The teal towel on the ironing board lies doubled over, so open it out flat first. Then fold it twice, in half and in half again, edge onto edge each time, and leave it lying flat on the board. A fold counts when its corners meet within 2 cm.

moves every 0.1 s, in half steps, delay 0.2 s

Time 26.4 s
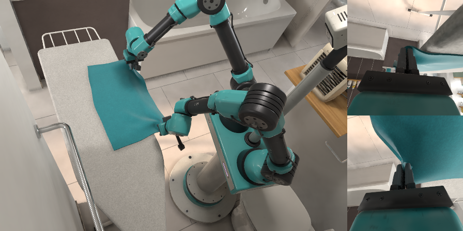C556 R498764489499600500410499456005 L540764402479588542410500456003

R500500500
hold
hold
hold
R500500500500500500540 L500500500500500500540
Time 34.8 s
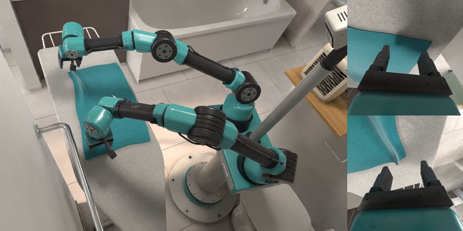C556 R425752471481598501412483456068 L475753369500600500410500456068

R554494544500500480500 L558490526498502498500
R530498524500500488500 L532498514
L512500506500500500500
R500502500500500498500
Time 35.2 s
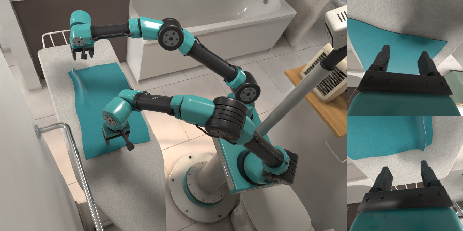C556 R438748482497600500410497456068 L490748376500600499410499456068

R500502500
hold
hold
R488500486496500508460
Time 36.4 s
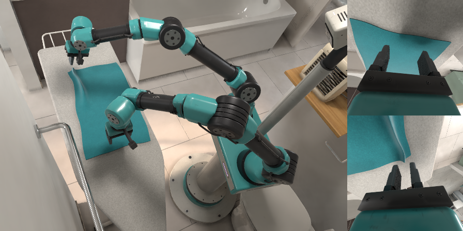C556 R428750470474596488414471458020 L492748376500600499410499456068

R490552494498500504500
R496544500
R500534500
R500520500
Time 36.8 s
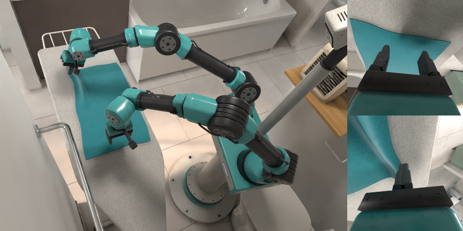C556 R422762465466593484417462459000 L492748376500600499410499456068

hold
R500500500
hold
hold
R500502500
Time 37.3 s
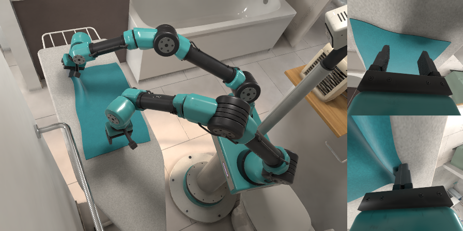C556 R422766465466593484417462459000 L492748376500600499410499456068

R500506500
R498506498
R494504498
R488502494
R480500490
R474500486
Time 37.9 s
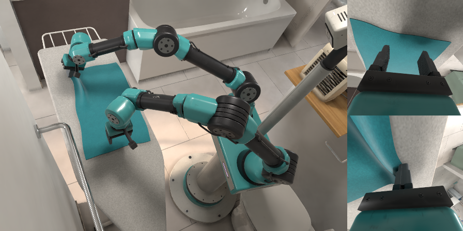C556 R422767465466593484417462459000 L492748376500600499410499456068

R472498486
R472498486
R474496488
R482496492
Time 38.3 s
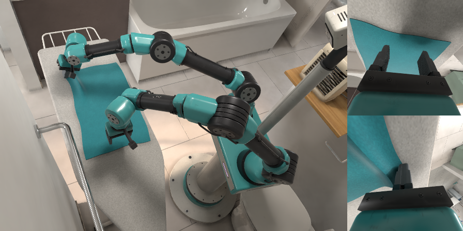C556 R417766462466593484417462459000 L492748376500600499410499456068

R492498496
hold
hold
R502474502500500500540
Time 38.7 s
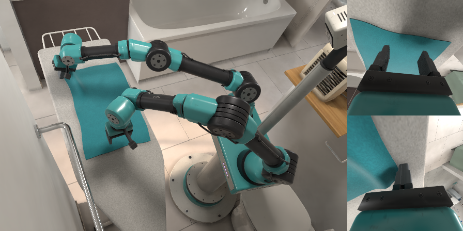C556 R413766460466593484417462459000 L492748376500600499410499456068

R508450504500500500540
R526436518504500494540
R546442532508500486540
R562450548510500478540
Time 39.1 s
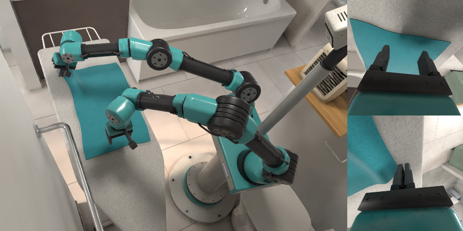C556 R414760461466593484417462459008 L492748376500600499410499456068

R572466556512500474540
R576480562514500470533
R574488560514500470500
R564496554512500474500
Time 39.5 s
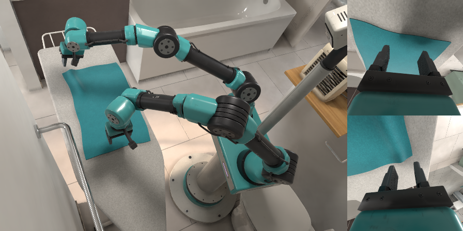C556 R426750470479597491413477457044 L492748376500600499410500456068

R550498542510500480500
R530502524506500486500
hold
hold
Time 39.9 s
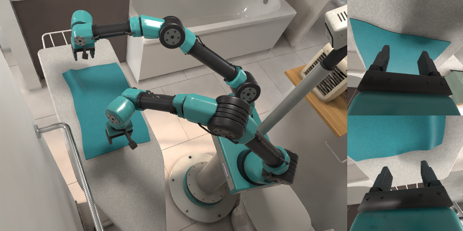C556 R440748481497600499410497456068 L492748376500600500410499456068

R500500500
hold
hold
R508526488500502500500 L494522502500502500500
R516552476500504498500 L490544504500504500500
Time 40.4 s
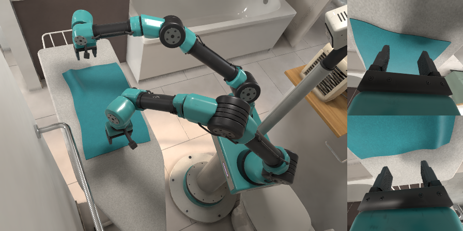C556 R441748482500600500410500456068 L492748376500600499410499456068

R516572476502504498500 L490562504500504500500
R514578482502502498500 L494568504500504500500
R508566490500502498500 L498560504
R502542498 L500542502
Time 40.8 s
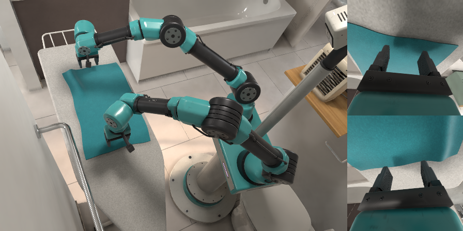C556 R444760478501600501409502458068 L490758377500600499409500459068

R500520500 L500522500
hold
hold
hold
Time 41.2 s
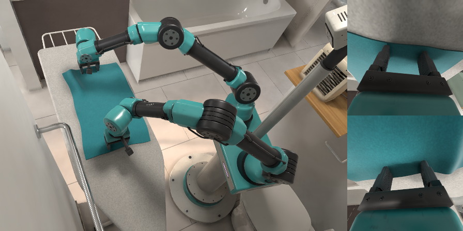C556 R445767477501600501409502459068 L490765377500600499409500459068

hold
R500506500500500500490 L500506500500500500490
R500506500500500500490 L500506500500500500490
R500506502500500498490 L500508500500500500490
R500506502500500498490 L500506498500500498490
R500506500500500500490 L500506498500500498490
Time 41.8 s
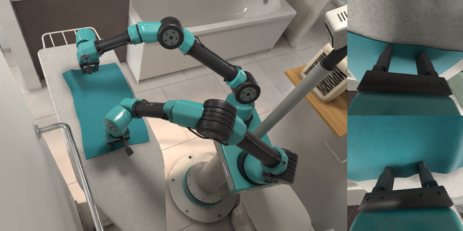C556 R445767477501600501409501459059 L490765378499600500409499459059

R502504500502500500490 L502508500500498500490
R502504500502500500490 L502506500500500500490
R500506500500500500490 L502506500500500500490
R500506500500500498490 L500508500500500498490
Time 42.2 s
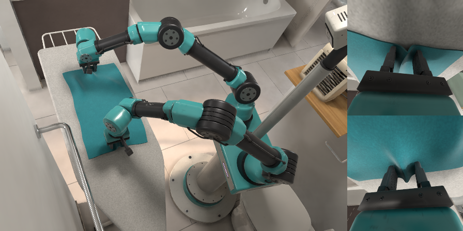C556 R445767477501600501409501459040 L489765377500600500409499459040

R500506500500500498490 L502506500500500498490
R500506500500500500490 L502506500500500500490
R500506502500500500490 L502508500500500500490
R500504502500500500491 L500506500500500498491
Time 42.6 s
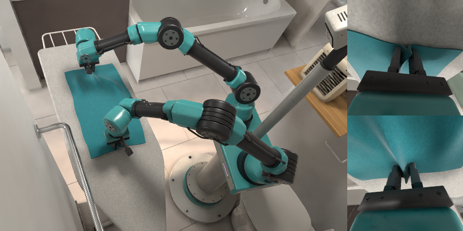C556 R445767477501600501409502459021 L489765377500600500409500459021

R500506500500500500494 L500506498500500498494
R500506500500500500495 L500506498500500500495
hold
hold
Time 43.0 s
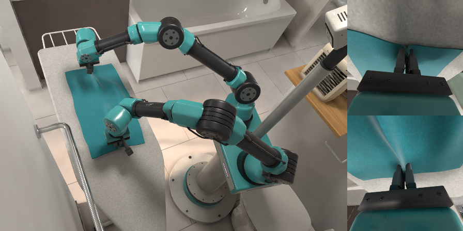C556 R445767477501600501409501459006 L490765378500600500409500460007

hold
R502480502500498500490 L504486500498498500500
R506454504500496500500 L512462504498496500500
R512426506500496502500 L524436510500496500490
R518416510500496502500 L532424516500496500500
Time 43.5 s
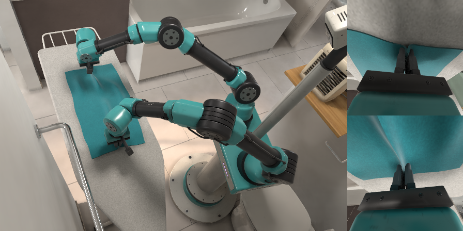C556 R445766478501600501409501459005 L490764378500600500409500459005

R526412514 L538418518
R534416518 L544420520
R544420522 L550422522
R554428528 L554428524
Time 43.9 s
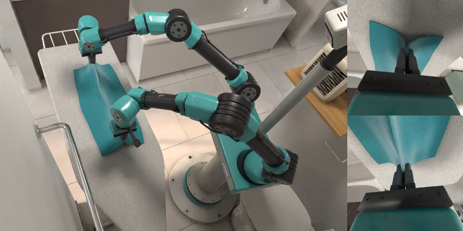C556 R449749480500600501410500456005 L497749381499600499410499457005

R564446534 L562444528500498498500
R574462538 L572460534
R580476540 L580476538
R578486540 L580486538
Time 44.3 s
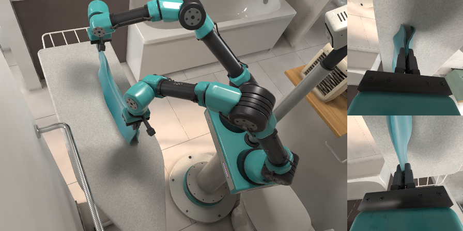C556 R460734486500600501410500456005 L509734386500600499410499457005

R568494534 L568494534
R556496526 L554496528
R530498514 L530498516
R510500506
